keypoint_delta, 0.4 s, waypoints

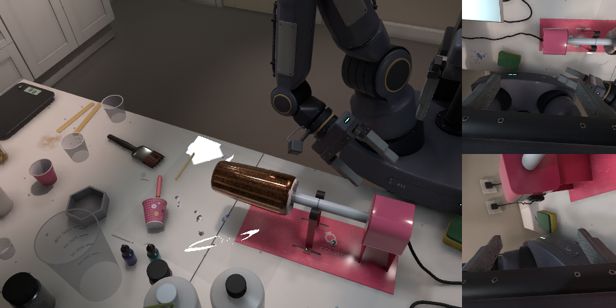R 246 608 497, 69 43 -58, -33 90 27, 110. L 307 381 392, 0 100 0, -90 0 44, 110. Camera 751, -5 74 67, 100 7 0

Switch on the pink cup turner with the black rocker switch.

done
